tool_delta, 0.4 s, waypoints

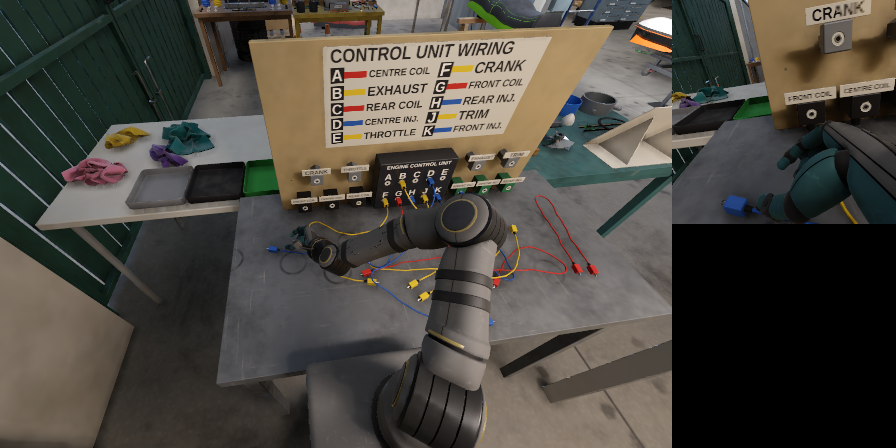R -135 649 498, -79 59 16, 20 0 98, 19, tips 13 18 105, 13 61 105, 5 36 62. Base. Head -8 49. Camera 707, 0 75 66, 100 0 0

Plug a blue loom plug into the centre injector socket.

R491495521503502498501t500501500i500500500m500500500 B500500500
